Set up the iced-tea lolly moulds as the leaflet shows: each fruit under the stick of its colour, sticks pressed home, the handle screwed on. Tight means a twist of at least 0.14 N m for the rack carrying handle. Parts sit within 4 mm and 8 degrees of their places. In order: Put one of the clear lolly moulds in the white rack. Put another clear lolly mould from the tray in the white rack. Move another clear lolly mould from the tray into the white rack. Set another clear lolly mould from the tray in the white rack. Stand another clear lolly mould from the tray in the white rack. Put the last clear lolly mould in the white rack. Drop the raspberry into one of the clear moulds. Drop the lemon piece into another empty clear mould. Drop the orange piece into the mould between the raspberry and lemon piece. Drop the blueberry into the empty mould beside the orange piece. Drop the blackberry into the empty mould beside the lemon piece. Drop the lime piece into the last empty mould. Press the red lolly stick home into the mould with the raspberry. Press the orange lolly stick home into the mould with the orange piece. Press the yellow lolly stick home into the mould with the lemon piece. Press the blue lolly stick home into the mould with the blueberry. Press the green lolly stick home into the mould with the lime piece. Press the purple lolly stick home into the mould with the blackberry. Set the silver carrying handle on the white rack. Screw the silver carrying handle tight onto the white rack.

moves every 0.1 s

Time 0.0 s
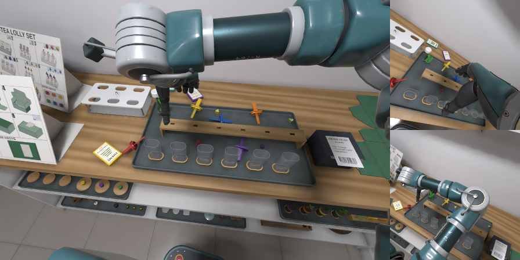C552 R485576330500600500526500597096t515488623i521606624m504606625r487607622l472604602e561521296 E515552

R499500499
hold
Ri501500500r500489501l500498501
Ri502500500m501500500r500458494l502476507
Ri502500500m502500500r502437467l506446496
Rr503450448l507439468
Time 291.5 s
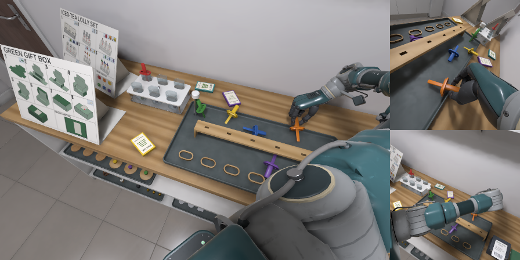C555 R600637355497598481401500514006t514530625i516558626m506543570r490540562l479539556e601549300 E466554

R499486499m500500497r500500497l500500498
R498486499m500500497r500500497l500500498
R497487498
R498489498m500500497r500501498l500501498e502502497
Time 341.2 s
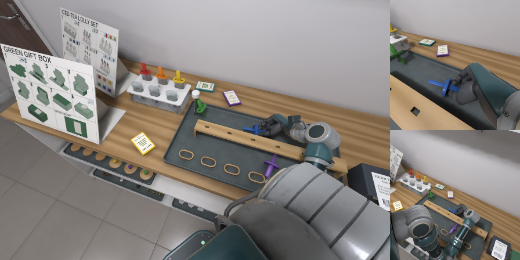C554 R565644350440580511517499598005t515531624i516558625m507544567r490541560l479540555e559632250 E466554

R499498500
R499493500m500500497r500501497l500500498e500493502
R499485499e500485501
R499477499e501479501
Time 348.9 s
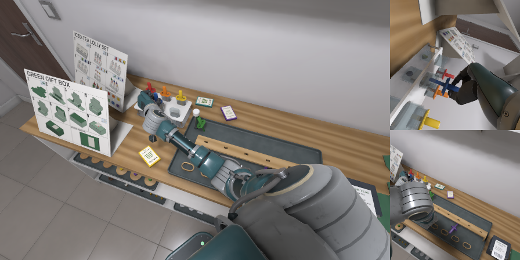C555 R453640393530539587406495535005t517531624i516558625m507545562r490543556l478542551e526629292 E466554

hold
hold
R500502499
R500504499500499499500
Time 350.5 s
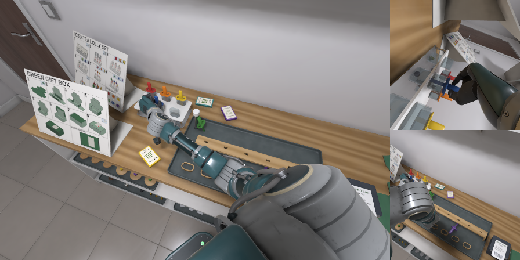C555 R453645393527536589404498529005t516532624i516558625m507545562r490543556l478542551e528629293 E466554

R500502500
R499501499501499501500
R499501499
R500502498
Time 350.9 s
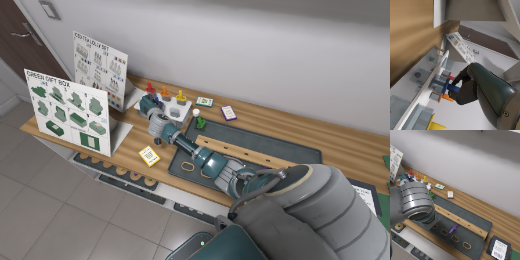C555 R453646393526536590404497528005t516532624i516558625m507545562r490543556l478542551e528629292 E466554

R500502498
R500502498
hold
R501502499
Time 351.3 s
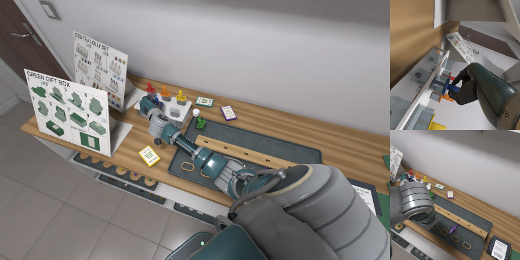C554 R453646393525536590404497528005t516532624i516558625m507545562r490543556l478542551e528629292 E466554

hold
hold
hold
R500501500499501500500
R500500499498501500500
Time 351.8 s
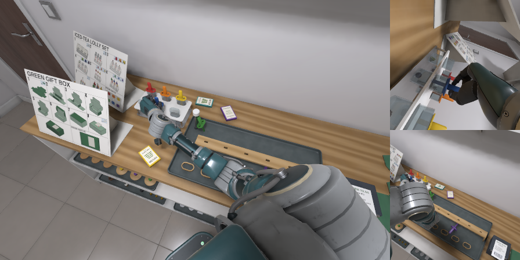C554 R453647393526536590404497529005t516532624i516558625m507545562r490543556l478542551e528629292 E466554

R500499499498501501500
R500498499498501501500
R500498498
R500498498499501500500
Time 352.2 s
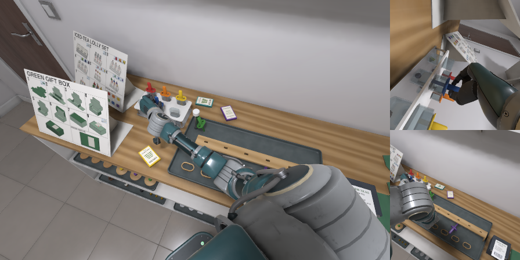C555 R453646393526539588405497530005t516532624i516558625m507545562r490543556l478542551e528629293 E466554

R500498498
hold
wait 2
R500499498
R500499498500501500500
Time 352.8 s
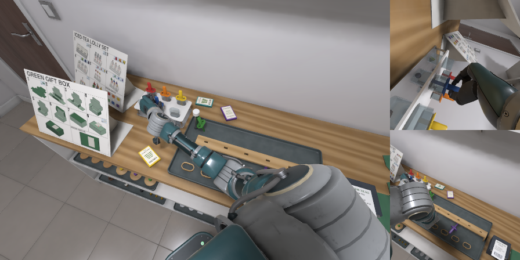C555 R453646393527539588405497531005t516532624i516558625m507545562r490543556l478542551e528629292 E466554

R500499498500502500500
R500498498501503500500
hold
R499499498501501500500
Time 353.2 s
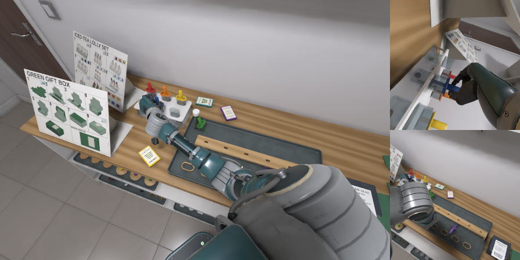C555 R453646393530539587406496533005t516532624i516558625m507545562r490543556l478542551e526629291 E466554

hold
hold
R500500499
R500501499
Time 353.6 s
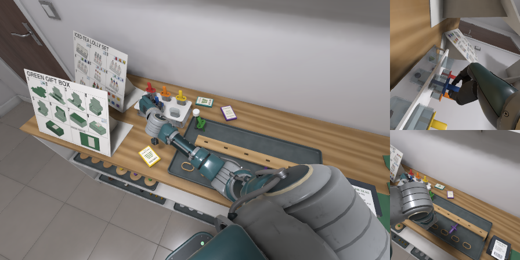C555 R453646393530538587406496534005t516532624i516558625m507545562r490543556l478542551e526629291 E466554

R500501498
R500501498
R499501498
R499501498
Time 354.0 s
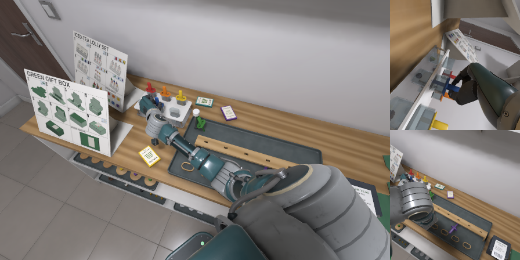C555 R453647393530538587406496534005t516532624i516558625m507545562r490543556l478542551e526629291 E466554

hold
R500500498
hold
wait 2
R499500499
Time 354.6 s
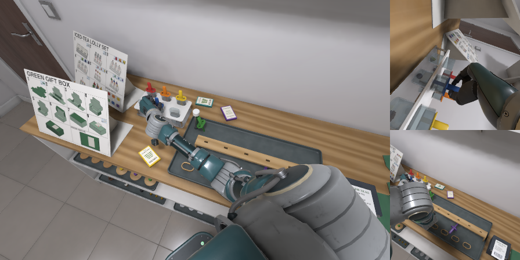C555 R453647392530538587406496534005t516532624i516558625m507545562r490543556l478542551e526629291 E466554

R499501499
R500501499
R500502498
R500503498
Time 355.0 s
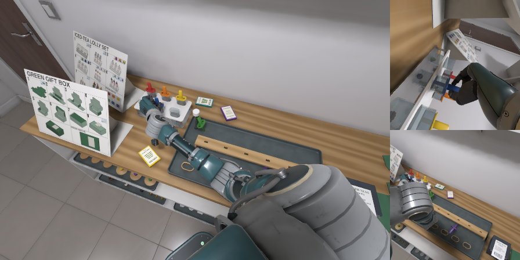C555 R453647393530538587406496534005t515532624i516558625m507545562r490543556l478542551e525629291 E466554

R500504498
R500504499
R500504499
R500504499
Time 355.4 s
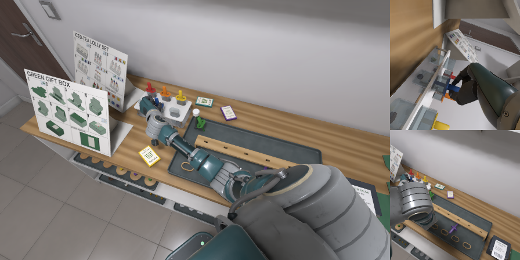C554 R453648393530538588406496534005t514532624i516558625m507545562r490543556l478542551e525630291 E466554

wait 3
R500503499
R500501499
R500500499
R501499499
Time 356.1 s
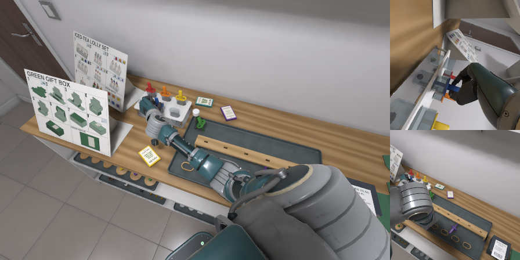C554 R453648393530538588406496534005t515532624i516558625m507545562r490543556l478542551e525629291 E466554

R501498499
R500496499
hold
R500496498
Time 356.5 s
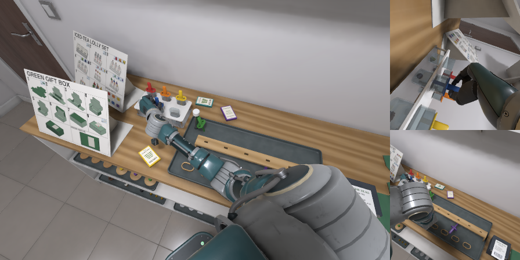C555 R453647393530539587406496534005t516531624i516558625m507545562r490543556l478542551e525629291 E466554

R500497498
hold
hold
hold
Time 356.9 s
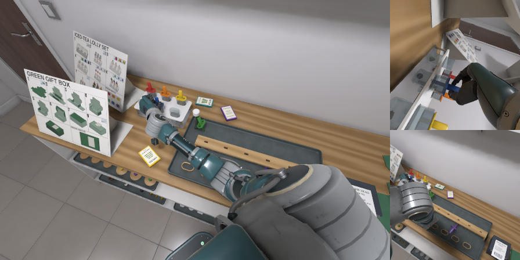C555 R453646393530538587406496534005t516531624i516558625m507545562r490543556l478542551e525629291 E466554

hold
R500500498
hold
R500501498
R500501499
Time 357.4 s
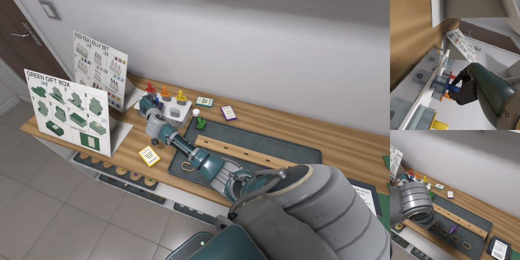C555 R453647393530538587406496534005t516531624i516558625m507545562r490543556l478542551e525629291 E466554

R500501499
R500501499
R500501498
R501501498
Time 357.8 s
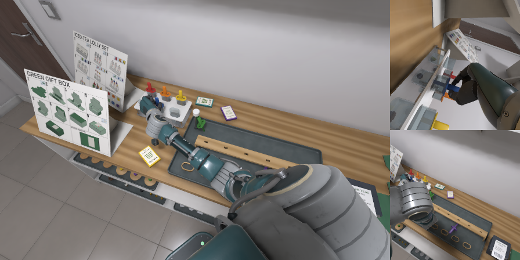C555 R453647393530538587406496534005t516531624i516558625m507545562r490543556l478542551e525629291 E466554

hold
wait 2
Rt501508498i501492498
Rt501500500i500499500
Rt500499500i500501500
